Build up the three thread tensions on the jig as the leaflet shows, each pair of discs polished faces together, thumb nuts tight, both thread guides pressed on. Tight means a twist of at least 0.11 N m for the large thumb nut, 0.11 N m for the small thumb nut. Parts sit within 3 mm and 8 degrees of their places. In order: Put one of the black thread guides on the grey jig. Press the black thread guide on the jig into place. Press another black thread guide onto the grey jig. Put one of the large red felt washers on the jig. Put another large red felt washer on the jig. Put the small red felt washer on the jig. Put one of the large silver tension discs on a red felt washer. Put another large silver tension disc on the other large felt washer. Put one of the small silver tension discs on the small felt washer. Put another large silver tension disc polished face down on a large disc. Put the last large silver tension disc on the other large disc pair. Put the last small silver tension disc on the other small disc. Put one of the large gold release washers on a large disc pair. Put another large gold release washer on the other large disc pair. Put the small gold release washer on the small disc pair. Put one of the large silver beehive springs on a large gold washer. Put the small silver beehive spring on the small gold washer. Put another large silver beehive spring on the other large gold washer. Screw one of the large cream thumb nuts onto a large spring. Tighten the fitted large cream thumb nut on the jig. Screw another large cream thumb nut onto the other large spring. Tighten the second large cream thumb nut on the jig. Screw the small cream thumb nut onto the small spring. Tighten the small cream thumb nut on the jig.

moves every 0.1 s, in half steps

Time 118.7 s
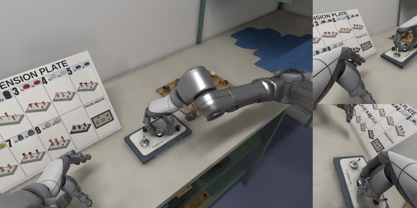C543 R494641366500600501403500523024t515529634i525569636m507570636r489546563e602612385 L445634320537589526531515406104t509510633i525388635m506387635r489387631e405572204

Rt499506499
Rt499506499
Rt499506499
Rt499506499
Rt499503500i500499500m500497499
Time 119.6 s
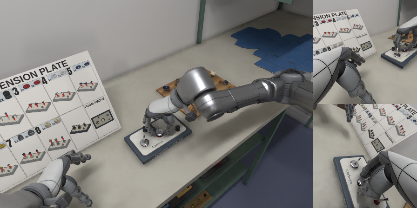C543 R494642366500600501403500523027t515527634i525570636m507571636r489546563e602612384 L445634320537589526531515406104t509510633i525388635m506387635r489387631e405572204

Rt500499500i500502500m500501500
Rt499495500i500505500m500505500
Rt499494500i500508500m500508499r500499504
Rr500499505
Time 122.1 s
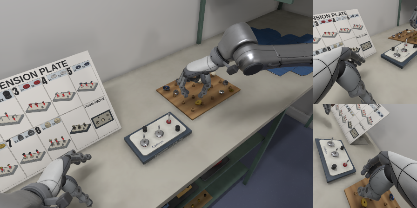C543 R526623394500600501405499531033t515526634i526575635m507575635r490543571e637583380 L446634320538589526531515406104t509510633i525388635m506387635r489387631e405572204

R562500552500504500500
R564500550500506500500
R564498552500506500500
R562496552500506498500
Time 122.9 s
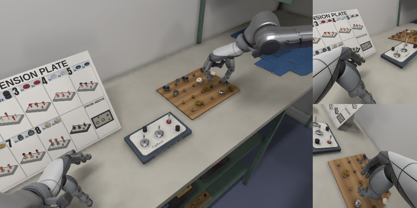C543 R551623417500600501407499538033t515526634i526575635m507575635r490543571e653561368 L446634320537589526531515406104t509510633i525388635m506387635r489387631e405572204

R560510549500504498500
R556528542500504498500
R537542527
R516550510500502500500
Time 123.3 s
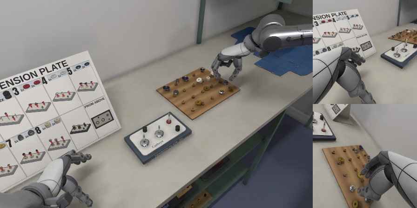C543 R560629424500600501408500539033t515526634i525575635m507575635r490543571e654558366 L446634320537589526531515406104t509510633i525388635m506387635r489387631e405572204

R504544499
R501532496
R501518496
R499512496e497512503
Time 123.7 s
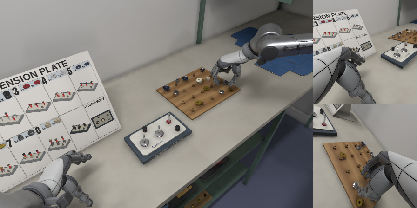C543 R561637425500600501408500540033t515526634i525575635m507575635r490543571e655564367 L446634320537589526531515406104t509510633i525388635m506387635r489387631e405572204

R499510496
R499508496
R501508496
R503506497
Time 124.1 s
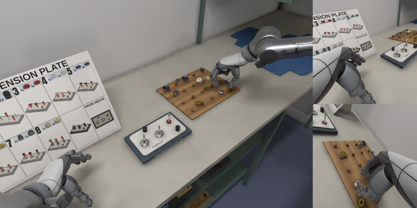C543 R561639424500600501408500540033t515526634i525575635m507575635r490543571e655565367 L446634320537589526531515406104t509510633i525388635m506387635r489387631e405572204

R502504499
R500500498
hold
hold
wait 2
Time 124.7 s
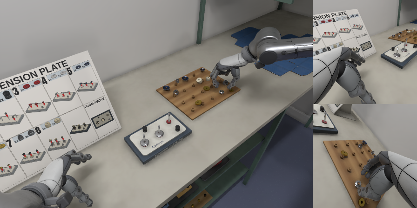C543 R561639424500600501408500540033t515526634i525575635m507575635r490543571e655566367 L446634320537589526531515406104t509510633i525388635m506387635r489387631e405572204

R501496496
hold
hold
hold
R500504498
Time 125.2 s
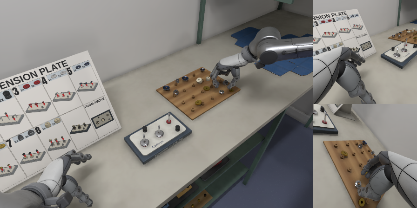C543 R561639424500600501408500540033t515526634i525575635m507575635r490543571e655565367 L446634320537589526531515406104t509510633i525388635m506387635r489387631e405572204

R499510498
R499518496
R499520496
R500522498
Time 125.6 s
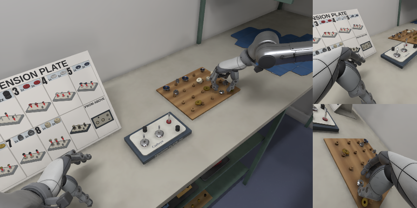C543 R560643424500600501408500540033t515526634i525575635m507575635r490543571e655569368 L446634320537589526531515406104t509510633i525388635m506387635r489387631e405572204

R500518498
R501514496
R501508494
hold
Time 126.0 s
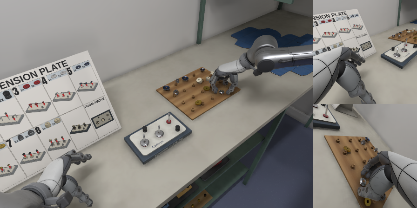C543 R560646424500600501408500540033t515526634i525575635m507575635r490543571e655572368 L446634320537589526531515406104t509510633i525388635m506387635r489387631e405572204

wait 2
Rt500502500i500497500m500497500
Rt500503500i500496500m500496500
Ri500496500m500495500
Rt500503500i500496500m500495500
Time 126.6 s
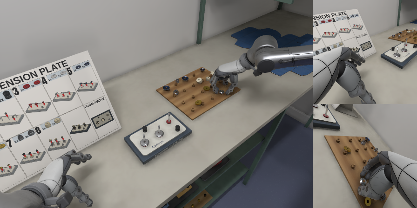C543 R560646424500600501408500540026t515529634i525571635m507571635r490543571e655572368 L446634320537589526531515406104t509510633i525388635m506387635r489387631e405572204

Ri500496500m500495500
Rt500503500i500496500m500495500
Ri500496500m500495500
Rt500503500i500496500m499500500
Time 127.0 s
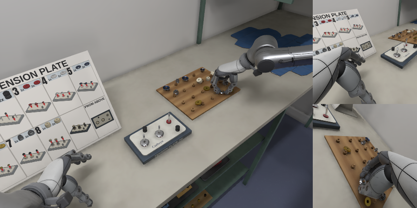C543 R560646424500600501408500540019t515531634i526566635m507566636r490543571e655572368 L446634320537589526531515406104t509510633i525388635m506387635r489387631e405572204

Rt500503501i500496500m500501500
Rt500499500i500496500
Ri500495500
Rt500504499i500499499m500497499
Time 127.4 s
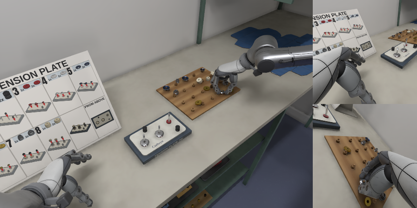C543 R560646424500600501408500540018t515531634i526563636m507568636r490543571e655572368 L446634320537589526531515406104t509510633i525388635m506387635r489387631e405572204

Rt500505499r500500497
Ri499500499
Rr500500497
R500490498r500501497
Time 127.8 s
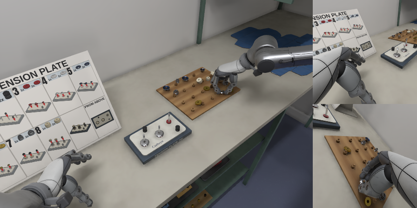C543 R560646424500600501408500540016t516533634i525564635m507567635r490544568e655572368 L446634320537589526531515406104t509510633i525388635m506387635r489387631e405572204

R500474498i500498500
R501450496t500503500
R501428496
R497418495
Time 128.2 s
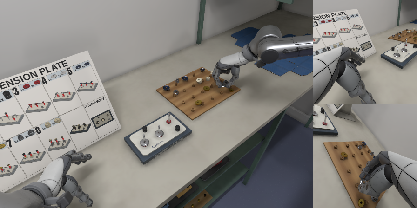C543 R560635424500600501408500540016t516533634i526563635m507567635r490545566e655564367 L446634320537589526531515406104t509510633i525388635m506387635r489387631e405572204

R493418494t500504499m500497499
R481434483500498500500
R464452469500496500500
R448472459500494500500
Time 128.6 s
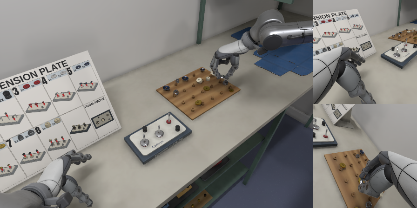C543 R555623420500600502408500538015t516533634i526563635m507567635r490545566e654556366 L446634320537589526531515406104t509510633i525388635m506387635r489387631e405572204

R439486455500494500500
R435494452500494500500t500505499r500500499
R436494448500494500500t500505499i500498499m500496499
R437496446500494502500t500506499
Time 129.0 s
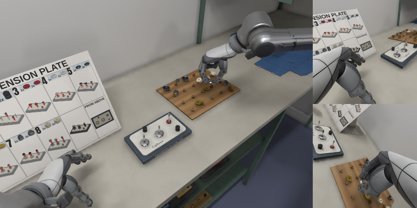C543 R542622410501600501406500534015t516533634i526563635m507567636r490545565e650567372 L446634320537589526531515406104t509510633i525388635m506387635r489387631e405572204

R437498446500494502500t500506499r500501499
R437500446t500506499
R434500447500494500500t500506499
R434500449500494500500t500506498r500500499
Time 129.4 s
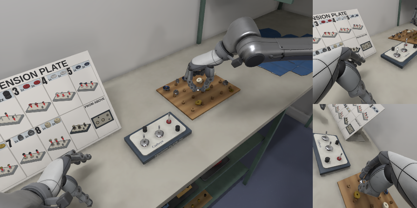C543 R528623400500600501405500530015t516534635i526563635m507567636r490545564e641579378 L446634320537589526531515406104t509510633i525388635m506387635r489387631e405572204

R436498448500494502500t500506498
R438498448500494502500t500505498
R441500447500494500500t499504499
R441502447500494500500t499504499i499499500r500500501
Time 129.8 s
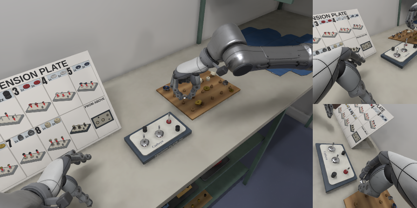C543 R516623391500600501404500527015t516533634i526563635m507567636r490545564e629588384 L446634320537589526531515406104t509510633i525388635m506387635r489387631e405572204

R438502448500494500500t500505499
R443506454500494502500t500506499
R451514462t500505499i500499500
R469522476500498500500t499505499
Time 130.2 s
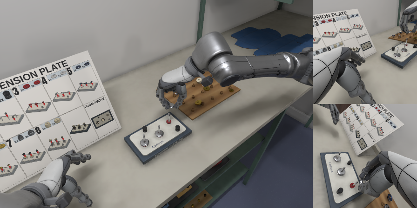C543 R504625381500600501403500524015t516533634i525563635m507566636r490545564e615596388 L445634320537589526531515406104t509510633i525388635m506387635r489387631e405572204

R484524490500498500500t499504499r500499501
R497522497t499504499
R500520500t499505499
R502514500t499505499
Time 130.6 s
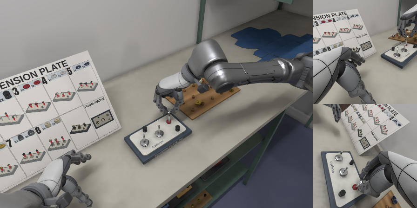C543 R502630380500600501403500523015t516533634i526563635m507566636r490544565e613600387 L446634320537589526531515406104t509510633i525388635m506387635r489387631e405572204

R502512500t499505499
R502510499t499505499
R500508498t499505499
R500504498t499505499
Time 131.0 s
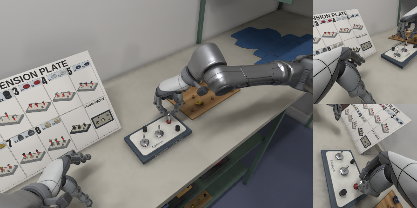C543 R502632380500600501403500523015t516533635i526563635m507566636r490544565e613601387 L445634320537589526531515406104t509510633i525388635m506387635r489387631e405572204

Rt499505499
R502500499t499505499
Rt499505499
Rt499505499
Rt499505499
Rt499505499
Rt500505499
R500500500t500505498
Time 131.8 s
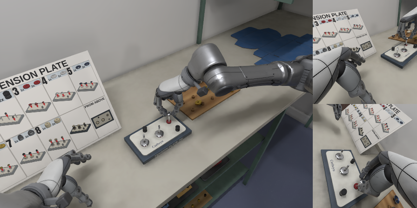C543 R502632380500600501403500523015t516533635i526563635m507566636r490544565e613602386 L445634320537589526531515406104t509510633i525388635m506387635r489387631e405572204

R500504500t500505498
R500506500t500505499m499497499
R502506499t499505499
R500504500t499505499
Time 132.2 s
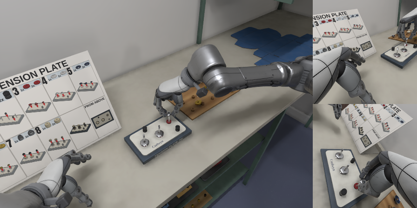C543 R502634381500600501403500523015t516533634i526563635m507566636r490544565e613602386 L446634320537589526531515406104t509510633i525388635m506387635r489387631e405572204

R500504500t499505499
Rt499505499
Rt499506499
Rt499506498
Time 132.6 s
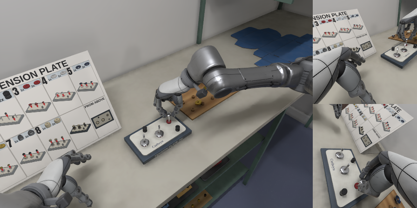C543 R502634381500600501403500523015t516533635i526563635m506566636r490544565e613603386 L446634320537589526531515406104t509510633i525388635m506387635r489387631e405572204

Rt499507498r500500499
Rt499507498i500498499m500497498
R500500498t499507498r500501499
R502504499t499507498
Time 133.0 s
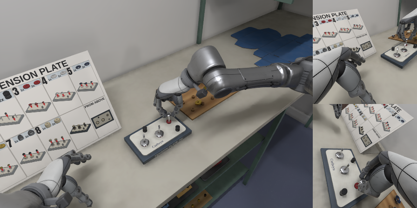C543 R502634381500600501403500523015t516533634i526562635m507566635r490544565e613603386 L446634320537589526531515406104t509510633i525388635m506387635r489387631e405572204

R503508497t499507498i500499500m500497499r500501499
R503512497t499506498
R501516496t499506499m500496499
R503518497t499504499m500496499
